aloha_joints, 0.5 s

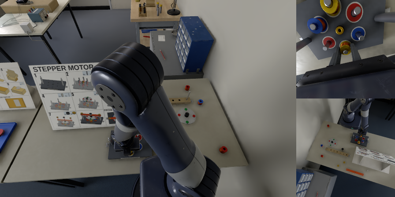R joints -55 39 123 0 18 55, 221 232 43, -1 -1 -100, 0 -100 1, 30. Torso joints 590. Base. Head -3 53. Camera 14 150 758, 60 -4 -80, -6 -100 0
[-0.961, 0.689, 2.141, 0.005, 0.319, 0.953, 0.27, 0.590, 0.000, 0.000, 0.000, -0.061, 0.924]

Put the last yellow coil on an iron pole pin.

[-0.962, 0.691, 2.140, 0.003, 0.319, 0.956, 0.37, 0.590, 0.000, 0.000, 0.000, -0.059, 0.924]
